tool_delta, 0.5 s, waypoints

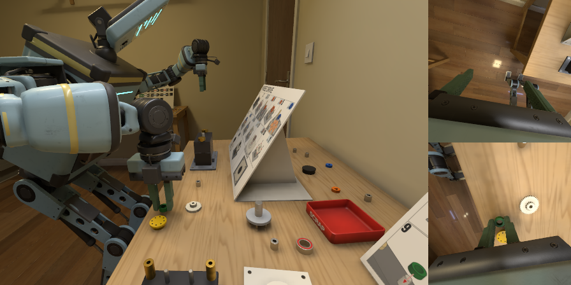R -131 272 398, 0 100 0, 100 0 -6, 21. L -63 49 1125, 0 100 0, -5 0 -100, 110. Base. Camera 297, -1 30 95, 100 5 0

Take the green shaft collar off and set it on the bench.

R501500505500500500494 B500500500
